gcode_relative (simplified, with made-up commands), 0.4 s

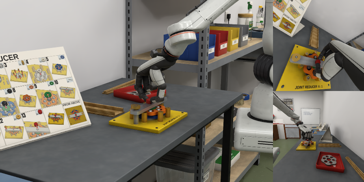R 492 130 67, -1 0 -100, 81 -58 -1, 6, tips 24 47 154, 25 84 157, 9 64 89, -15 61 80, -31 60 72. Base. Camera 159 1692 501, 23 -94 -24, -97 -24 0

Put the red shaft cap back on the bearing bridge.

G91 G1 X-2.6 Y2.3 Z0.2 A0.0 B0.0 C0.0 S0.0
